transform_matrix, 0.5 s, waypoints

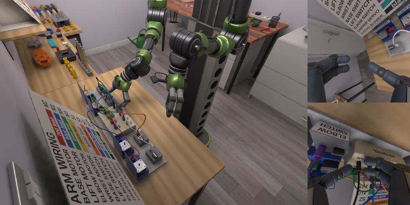R 495 -12 862, 55 27 -79, -49 87 -5, 23, tips 0 -22 130, 12 19 131, -12 17 131. L 445 334 1067, 57 55 -61, -29 -56 -77, 37, tips 0 27 129, 12 -26 131, -12 -27 130. Base. Camera 721 608 1502, -43 -57 -70, -81 59 2
right matrix: -0.677 -0.493 0.546 0.495 -0.416 0.869 0.268 -0.012 -0.607 -0.045 -0.793 0.862; gripper: 0.023; thumb: 0.000 -0.022 0.130; index: 0.012 0.019 0.131; middle: -0.012 0.017 0.131
left matrix: 0.768 -0.291 0.571 0.445 -0.620 -0.564 0.546 0.334 0.163 -0.773 -0.613 1.067; gripper: 0.037; thumb: 0.000 0.027 0.129; index: 0.012 -0.026 0.131; middle: -0.012 -0.027 0.130
base: 0.000 0.000 0.000

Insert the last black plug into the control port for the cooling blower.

right matrix: -0.676 -0.493 0.548 0.428 -0.415 0.869 0.270 -0.039 -0.609 -0.045 -0.792 0.918; gripper: 0.054; thumb: 0.000 -0.036 0.135; index: 0.012 0.036 0.136; middle: -0.012 0.035 0.136
left matrix: 0.768 -0.291 0.571 0.444 -0.620 -0.564 0.545 0.334 0.163 -0.772 -0.614 1.067; index: 0.012 -0.026 0.130
